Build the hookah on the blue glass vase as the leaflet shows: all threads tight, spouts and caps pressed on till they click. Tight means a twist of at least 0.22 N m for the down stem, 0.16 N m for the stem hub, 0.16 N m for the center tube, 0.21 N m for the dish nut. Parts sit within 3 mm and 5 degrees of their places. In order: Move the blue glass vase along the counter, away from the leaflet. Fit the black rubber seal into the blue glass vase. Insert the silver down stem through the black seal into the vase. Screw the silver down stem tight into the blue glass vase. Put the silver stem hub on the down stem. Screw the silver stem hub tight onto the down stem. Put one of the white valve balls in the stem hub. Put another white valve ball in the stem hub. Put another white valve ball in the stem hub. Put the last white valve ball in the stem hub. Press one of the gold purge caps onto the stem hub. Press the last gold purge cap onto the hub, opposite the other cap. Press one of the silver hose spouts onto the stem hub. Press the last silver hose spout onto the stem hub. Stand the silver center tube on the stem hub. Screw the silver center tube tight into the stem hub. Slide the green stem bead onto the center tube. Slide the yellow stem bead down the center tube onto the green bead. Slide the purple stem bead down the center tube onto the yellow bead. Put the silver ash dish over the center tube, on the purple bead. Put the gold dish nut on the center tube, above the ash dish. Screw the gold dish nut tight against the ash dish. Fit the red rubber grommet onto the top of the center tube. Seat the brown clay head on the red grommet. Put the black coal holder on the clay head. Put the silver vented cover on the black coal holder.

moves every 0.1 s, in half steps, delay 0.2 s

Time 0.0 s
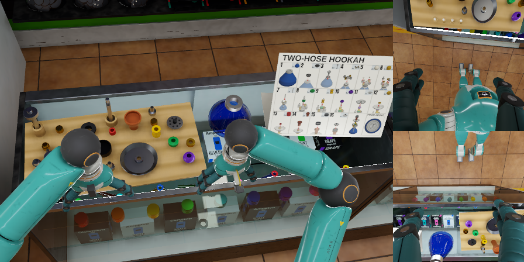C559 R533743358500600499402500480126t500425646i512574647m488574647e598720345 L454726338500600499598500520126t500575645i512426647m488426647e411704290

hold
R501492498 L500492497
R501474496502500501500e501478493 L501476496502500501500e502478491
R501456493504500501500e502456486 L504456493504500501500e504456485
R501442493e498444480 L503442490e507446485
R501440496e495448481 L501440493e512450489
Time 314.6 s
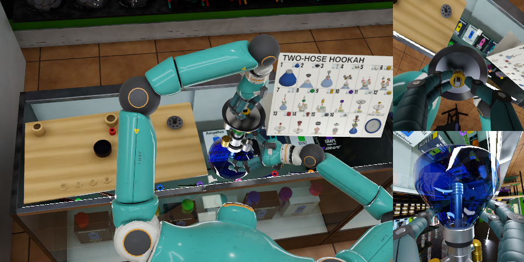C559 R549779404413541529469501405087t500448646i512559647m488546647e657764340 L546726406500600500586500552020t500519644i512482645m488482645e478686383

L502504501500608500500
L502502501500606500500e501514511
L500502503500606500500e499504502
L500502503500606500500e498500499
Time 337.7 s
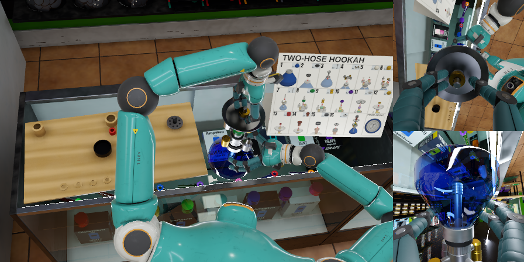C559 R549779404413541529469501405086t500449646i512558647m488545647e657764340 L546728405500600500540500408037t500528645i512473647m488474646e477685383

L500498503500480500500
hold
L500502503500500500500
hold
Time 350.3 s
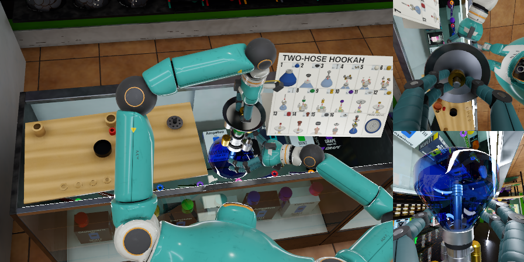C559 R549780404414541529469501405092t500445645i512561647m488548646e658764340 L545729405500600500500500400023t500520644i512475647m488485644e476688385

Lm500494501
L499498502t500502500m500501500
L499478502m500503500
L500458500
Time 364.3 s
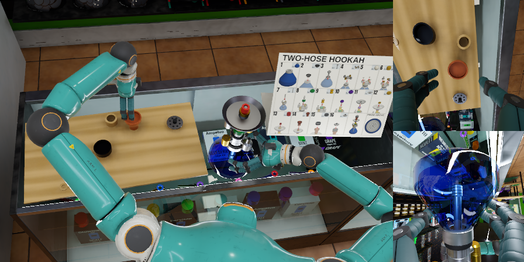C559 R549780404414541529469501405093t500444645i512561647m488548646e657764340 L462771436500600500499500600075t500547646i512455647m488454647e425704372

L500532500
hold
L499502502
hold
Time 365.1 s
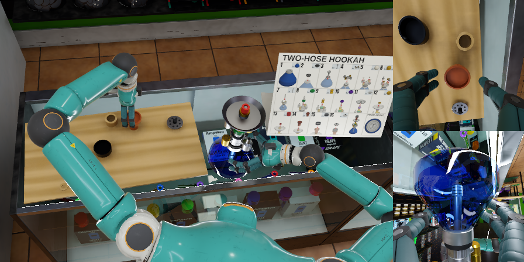C559 R549780404414542529469501405093t500444645i512561647m488548646e657764340 L462780436500600500499500600075t500547646i512455647m488454647e424707373

L503526503500500500500
L500516500t500495500i500505500m500505500
Lt500495500i500505500m500505500
L499502502t500495500i500505500m500505500
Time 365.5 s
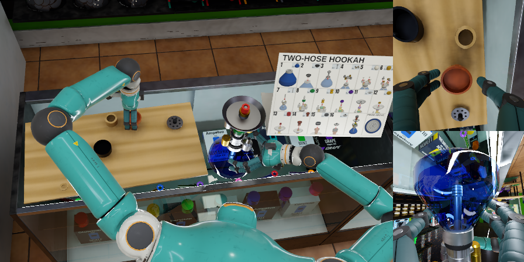C559 R549780404414541529469501405093t500444645i512561647m488548646e657764340 L463786436500600500500500600067t500543646i512459647m488458647e426708375

Lt500495500i500505500m500505500
Lt500495500i500505500m500505500
Lt500495500i500505500m500501500
Lt500495500i500505500m500499500
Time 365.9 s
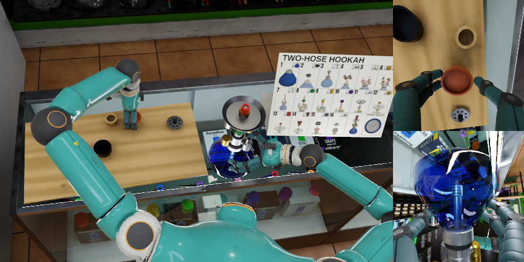C559 R549780404414542529469501405093t500444645i512561647m488548646e657764340 L463786436500600500500500600056t500537646i512464647m488463647e425708375

L499498502t500497500i500502500m500503500
L499488502t500491498i500507499m500508499
L500476500t500485496i500512497m500513497
L500480500t500485496i500512497m500513497
Lt500484496i500513497m500515497
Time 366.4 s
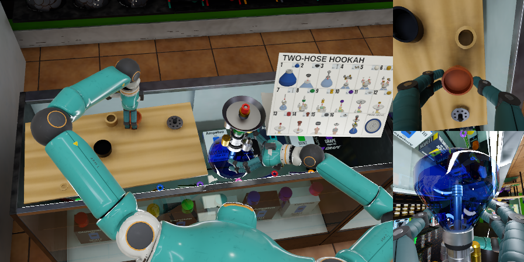C559 R549780404414541529469501405093t500444645i512561647m488548646e657764340 L463785436500600500500500600050t500533646i512467647m488465647e425708375

L499498502t500484496i500512498
hold
L502496501e504490498
L506474499
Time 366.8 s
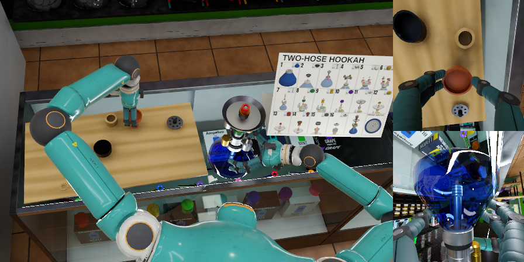C559 R549780404414541529469501405093t500444645i512561647m488548646e657764340 L463782436500600500500500600046t500532645i512470646m488467646e425708374

L514446496
L533424488
L552416481
L569416477
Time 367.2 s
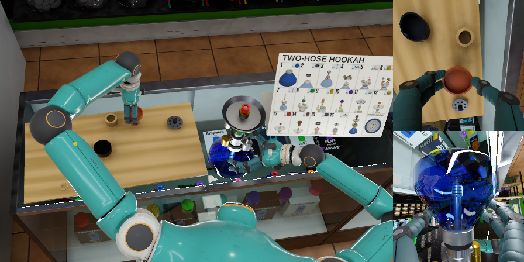C559 R549780404414541529469501405093t500444645i512561647m488548646e658764340 L464777436500600500500500600046t500532645i512470646m488467646e426705374

L576420474
L580426473e539460503
L583430472e545460506
L584430471e550458505
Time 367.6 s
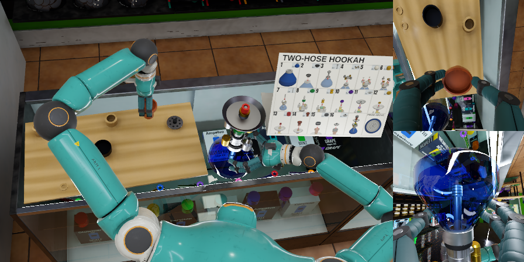C559 R549780404414541529469501405093t500444645i512561647m488548646e658764340 L478758431500600500500500600046t500532645i512470646m488467646e431698373

L584434471
L584432471
L583432472
L584432471
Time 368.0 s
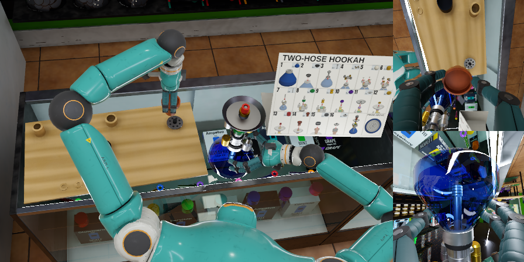C559 R549780404414541529469501405093t500444645i512561647m488548646e658764340 L496743424499600500500500600046t500532645i512470646m488467646e442689375

L584432471
L585432472
L585432472e580466491
L584432471
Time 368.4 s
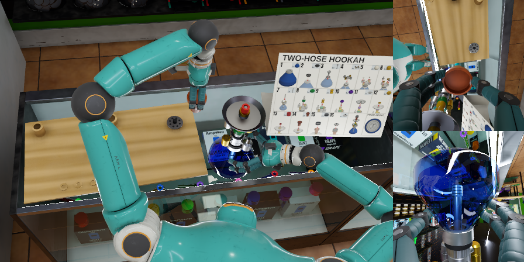C559 R549780404414542529469501405093t500444645i512561647m488548646e658764340 L514728418499600500500500600046t500532645i512470646m488467646e455682375

L582430470
L580436473
L579440474
L561472480
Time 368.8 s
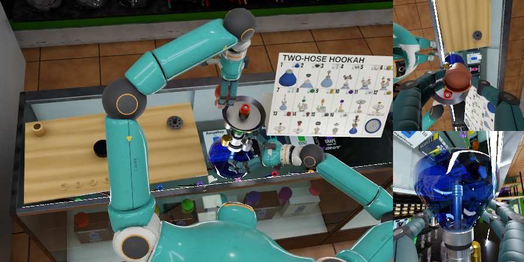C559 R549780404414542529469501405093t500444645i512561647m488548646e657764340 L533713411499600500500500600046t500532645i512470646m488467646e473676373

L539508488
L514516496
L503508500
hold
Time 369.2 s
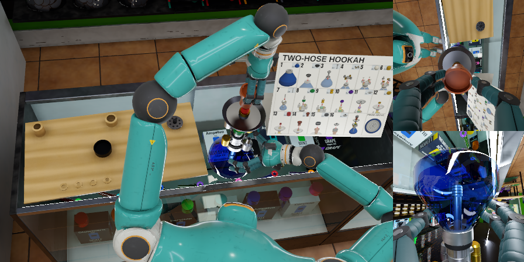C559 R549780404414541529469501405093t500444645i512561647m488548646e657764340 L546707407499600500500500600046t500532645i512470646m488467646e487675371

hold
L494500501498500493500
L490500502497500487500
L487500503496500486500
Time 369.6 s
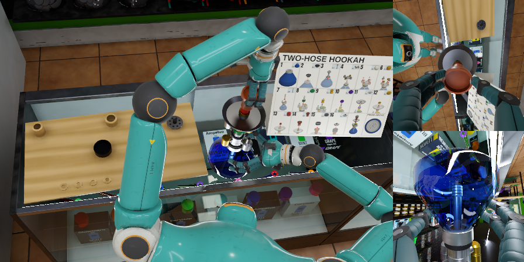C559 R549780404414542529469501405093t500444645i512561647m488548646e657764340 L547708407499600500500500600046t500532645i512470646m488467646e487675371

L490502502496500489500
L494502501498500493500
hold
L499498502
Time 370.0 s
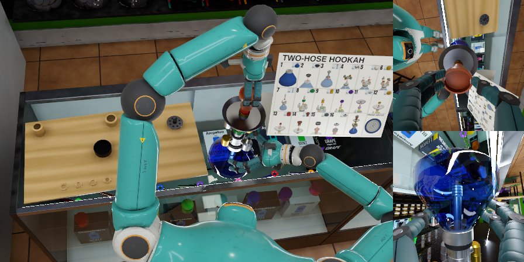C559 R549780404414542529469501405093t500444645i512561647m488548646e657764340 L545708407508600498500502600046t500532645i512470646m488467646e480675373

hold
hold
L500506500
L502510501
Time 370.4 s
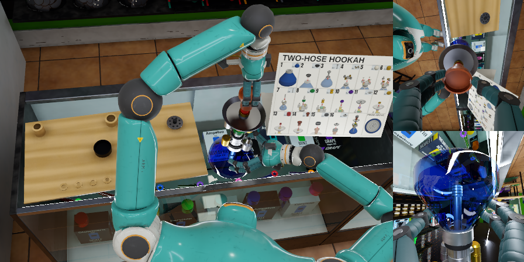C559 R549780404414542529469501405093t500444645i512561647m488548646e657764340 L545708407509600497500503600046t500532645i512470646m488467646e479675373

L500508503
hold
hold
L497498503
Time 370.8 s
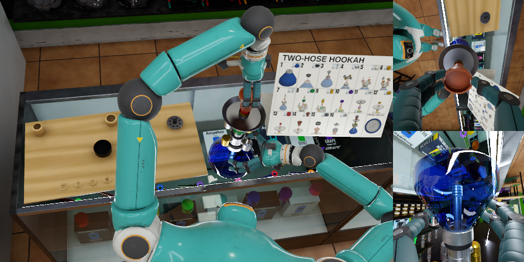C559 R549780404414542529469501405093t500444645i512561647m488548646e657764340 L545709406510599497500503600046t500532645i512470646m488467646e479675373

L497492503
L499492502
L500494500
hold
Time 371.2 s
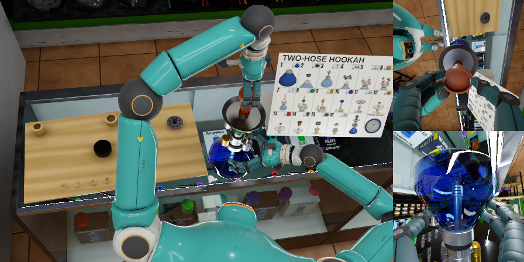C559 R549781404414541529469501405094t500444645i512561647m488548646e657764340 L545708407509600497500503600046t500532645i512470646m488467646e480675373

hold
L499504502
L498508499
L498510499
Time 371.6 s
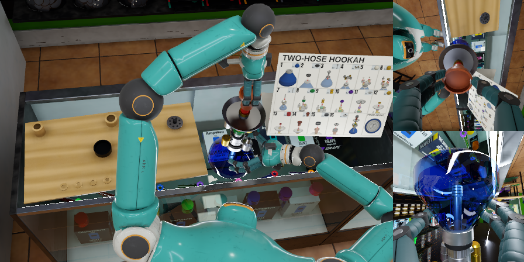C559 R549780404414542529469501405093t500444645i512561647m488548646e657764340 L545707407509600497500503600046t500532645i512470646m488467646e480675373

L499508502
hold
hold
L500498503
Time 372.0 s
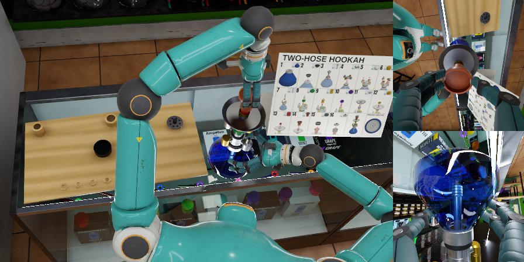C559 R549780404414542529469501405094t500444645i512561647m488548646e657764340 L545708406510599498500502600046t500531645i512470646m488467646e479675373

L499492502
L500492500
L500494500502500501500
hold
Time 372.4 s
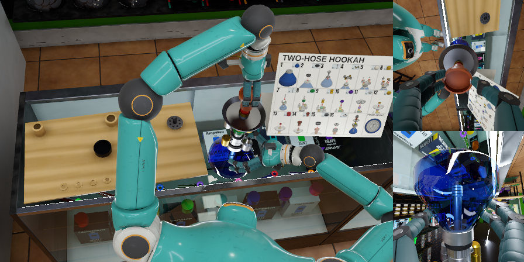C559 R549780404414541529469501405094t500444645i512561647m488548646e657764340 L545708407509600497500503600046t500532645i512470646m488467646e479675373

hold
L496504505498500499500
L495508506
L498510506
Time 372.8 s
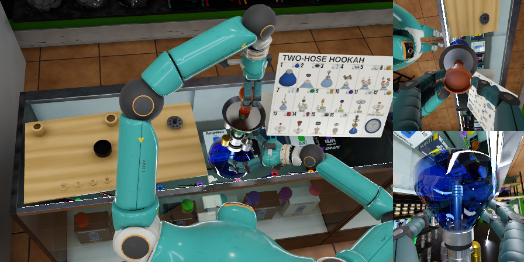C559 R549780404414542529469501405094t500444645i512561647m488548646e657764340 L545707406509600498500502600046t500532645i512470646m488467646e480675372

L500510503e498498499
Le500496497
hold
hold
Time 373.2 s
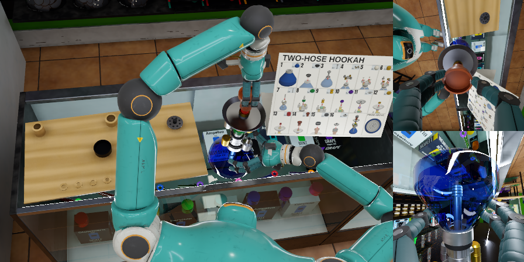C559 R549781404414541529469501405094t500444645i512561647m488548646e657764340 L545709407510600497500503600046t500532645i512470646m488467646e479675373

hold
L499500502
L499492502
hold
L500496500500500500500
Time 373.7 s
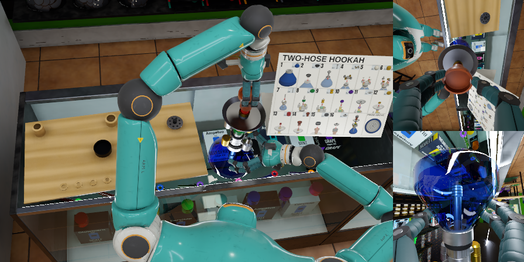C559 R549781404414541529469501405094t500444645i512561647m488548646e658764340 L545708407509600497500503600046t500532645i512470646m488467646e479675373

hold
hold
L501502498
L503506497
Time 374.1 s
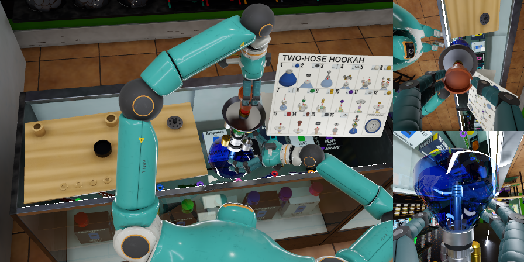C559 R549781404414542529469501405094t500444645i512561647m488548646e658764340 L545708407509600497500503600046t500532645i512470646m488467646e480675372

L501508498
L499510502
L499508502
hold
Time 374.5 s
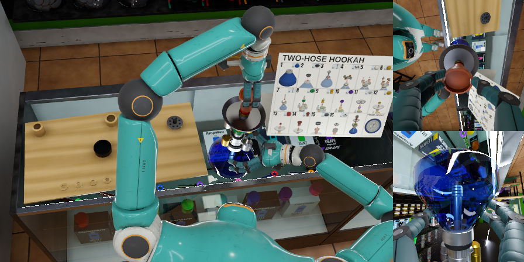C559 R549780404414542529469501405094t500444645i512561647m488548646e658764340 L545708406509600497500503600046t500532645i512470646m488467646e479675372

hold
L499500502
L499492502
hold
hold
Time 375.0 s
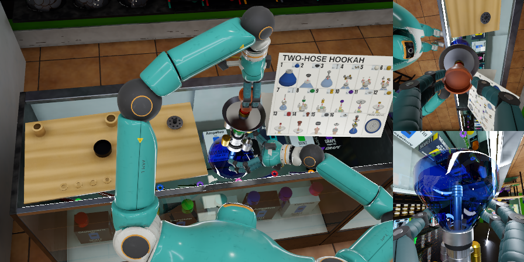C559 R549781404414541529469501405094t500444645i512561647m488548646e658764340 L545708406509600497500503600046t500532645i512470646m488467646e479675372

hold
L497502503
L497506503
L497508503
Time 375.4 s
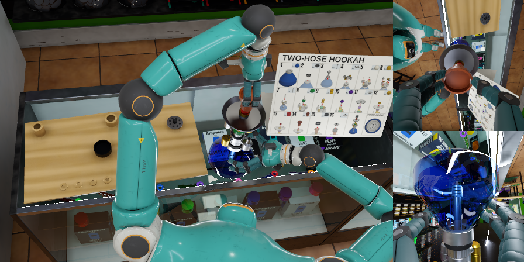C559 R549781404414542529469501405094t500444645i512561647m488548646e658764340 L545708406509600497500503600046t500532645i512470646m488467646e480675372

L499508502
L500506503
L500506503
hold
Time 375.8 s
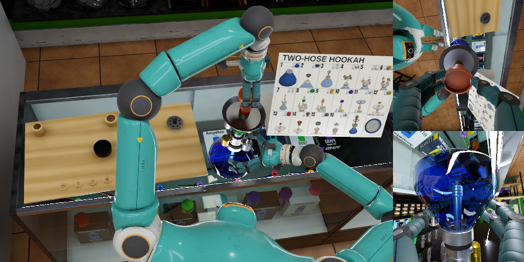C559 R549781404414542529469501405094t500444645i512561647m488548646e658764340 L545708406510600497500503600046t500532645i512470646m488467646e479675372

hold
L499498502
L499492502
L499492502
hold
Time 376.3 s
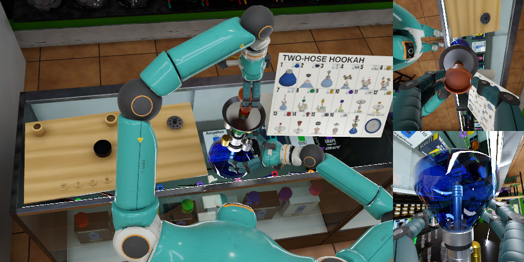C559 R549781404414541529469501405094t500444645i512561647m488548646e658764340 L545708406509600497500503600046t500532645i512470646m488467646e479675372

hold
hold
L502504501502500501500
L503508503
L502510501
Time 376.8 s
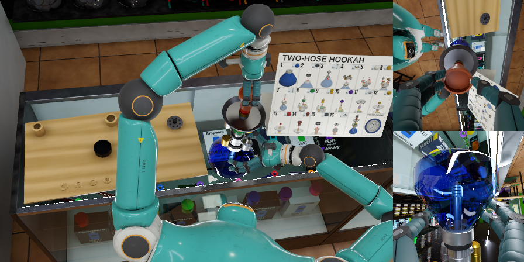C559 R549781404414542529469501405094t500444645i512561647m488548646e658764340 L545707406509600497500503600046t500532645i512470646m488467646e480675372

L500508503
L499506502
hold
hold
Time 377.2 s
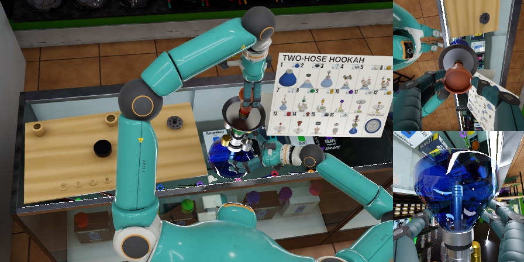C559 R549781404414542529469501405094t500444645i512561647m488548646e658764340 L545709406509600498500502600046t500532645i512470646m488467646e479675372

L497498503
L497492503
L499492502
hold
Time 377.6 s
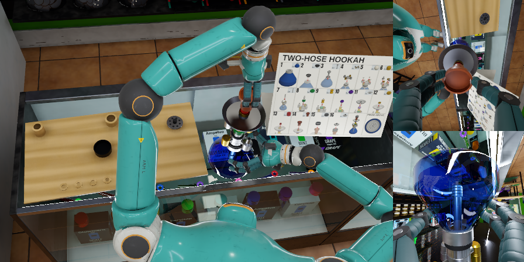C559 R549781404414541529469501405094t500444645i512561647m488548646e658764340 L545708407508600498500502600046t500532645i512470646m488467646e480675372

hold
hold
L499504502
L497508503498500499500
L497510503
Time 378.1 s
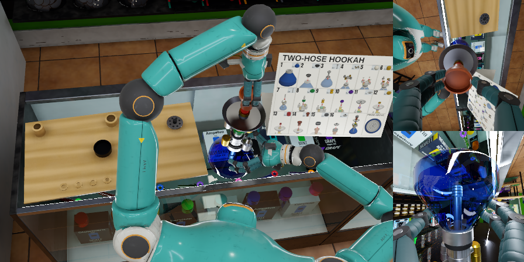C559 R549781404414542529469501405094t500444645i512561647m488548646e658764340 L545707407509600498500502600046t500532645i512470646m488467646e480675372

L497510503
hold
hold
hold
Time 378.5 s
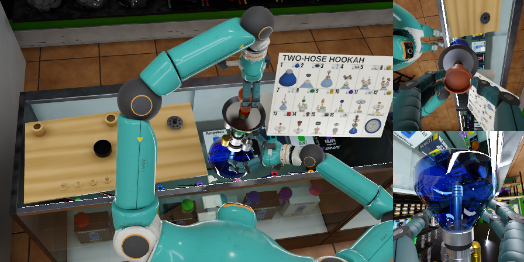C559 R549781404414542529469501405094t500444645i512561647m488548646e658764340 L545709407509600497500503600046t500532645i512470646m488467646e479675373

L498510499
L498520499t500488497i500508498m500510498
Lt500496500i500503500m500504500
Lt500501500i500499500m500499500
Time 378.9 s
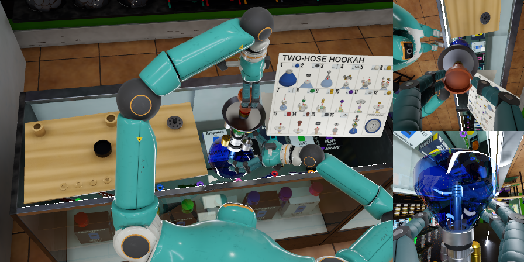C559 R549781404414542529469501405094t500444645i512561647m488548646e658764340 L545710407509600497500503600046t500532645i512470646m488467646e478675373

Lt500502500i500498500m500498500
Lt500503500i500497500m500497500
Lt500504500i500496500m500496500
Lt500509500i500490500m500492500
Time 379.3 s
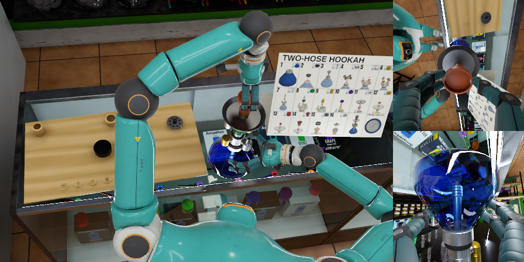C559 R549781404414542529469501405094t500444645i512561647m488548646e658764340 L545712406509600497500503600050t500534645i512468646m488465646e477676373

Lm500494500
hold
L499498502t500502500
L493486502t500505500i500495500m500496500
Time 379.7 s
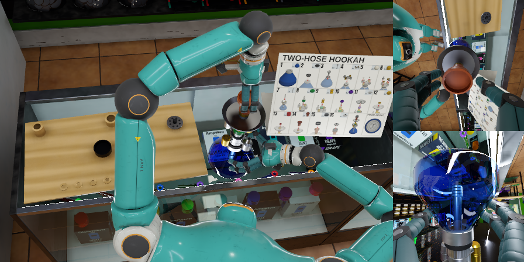C559 R549781404414542529469501405094t500444645i512561647m488548646e658764340 L545712406509600497500503600065t500542645i512460647m488459647e477676373

L486474501t500504500m500496500
L465494502
L438530503502502501500e434502495
L420554506502504501500
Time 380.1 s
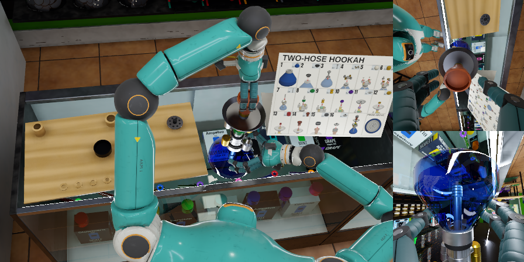C559 R549781404414541529469501405094t500444645i512561647m488548646e658764340 L543709406509600497500503600073t500546645i512455647m488456647e477675373

L415560505502504501500
L414568507497504503500
L415562505500504503500
L415562505500504503500
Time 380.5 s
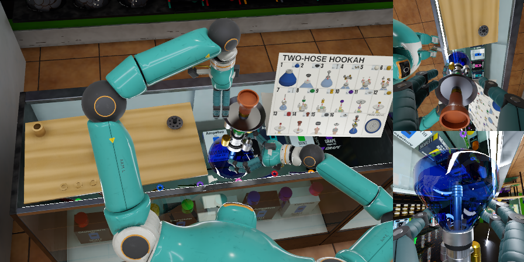C559 R549781404414542529469501405094t500444645i512561647m488548646e657764340 L526720407508600498502502600074t500546645i512454646m488455646e460678372

L414562504500504503500e425530487
L415562505500504503500e430534484
L415562505500504503500e433536481
L414564507500504503500
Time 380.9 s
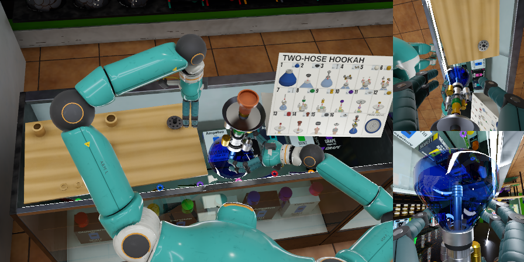C559 R549781404414542529469501405094t500444645i512561647m488548646e657764340 L507734408506600498506501600074t500546645i512454646m488455646e443685371

L414560504500506503500
L414562504500506503500
L415564505500504503500
L415562505500504503500
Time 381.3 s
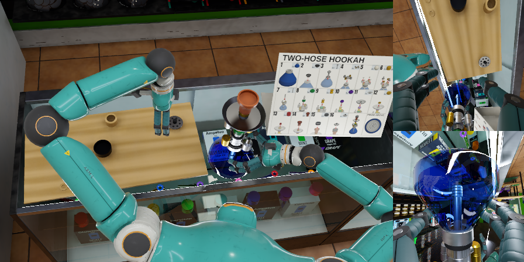C559 R549781404414542529469501405094t500444645i512561647m488548646e658764340 L489747409505600498510501600075t500546645i512454646m488455646e428694366

L415562505502504504500
L414564504502504504500
L414564504500504503500
L415562505500504503500
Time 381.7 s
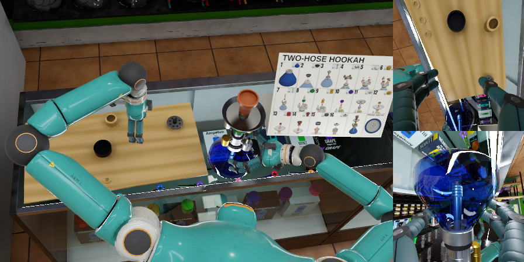C559 R549781404414542529469501405094t500444645i512561647m488548646e657764340 L470761409503600499513500599075t500546645i512454646m488455646e416704360

L415562505500504503500
L414562504500504503500
L415562505
L434558505502502501500
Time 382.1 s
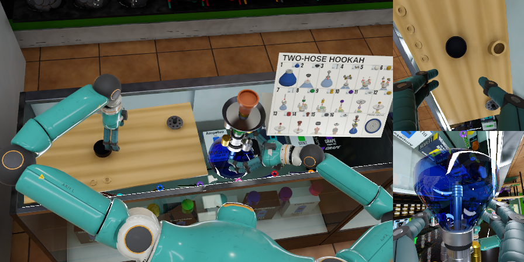C559 R549781404414542529469501405094t500444645i512561647m488548646e657764340 L452775410501600499516501599075t500546645i512454646m488455646e408713352

L456550503
L479530501
L492512501
hold
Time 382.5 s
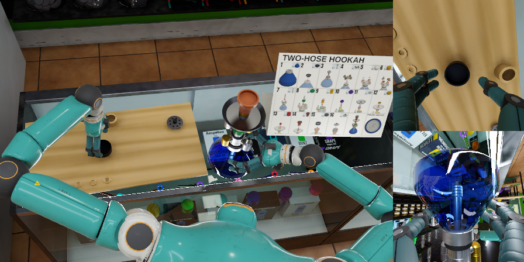C559 R549781404414542529469501405094t500444645i512561647m488548646e658764340 L439786411501600500517500599075t500546645i512454646m488455646e404718346

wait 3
L502500501
hold
L502500501
hold
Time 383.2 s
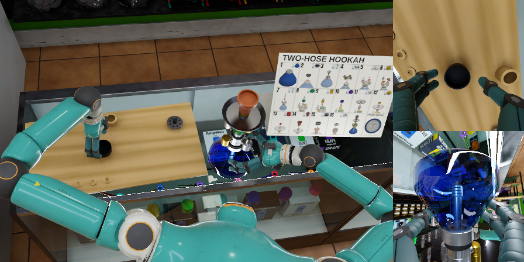C559 R549781404414542529469501405094t500444645i512561647m488548646e657764340 L439787411501600500517500599075t500546645i512454646m488455646e404718346

L500500500
hold
L500508500
L504524501499500502500
L507534501t500495500i500505500m500505500
L506534499
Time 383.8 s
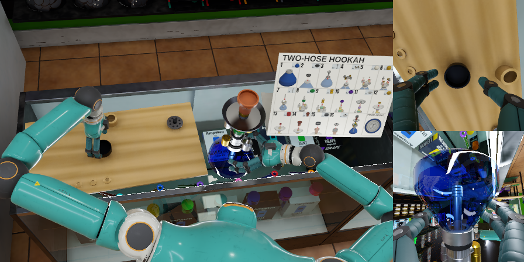C559 R549781404414542529469501405094t500444645i512561647m488548646e657764340 L439787411501600500517500599075t500546645i512454646m488455646e404718346

L502526501t500495500i500505500m500505500
Lt500495500i500505500m500505500
Lt500495500i500505500m500505500
Lt500495500i500505500m500505500
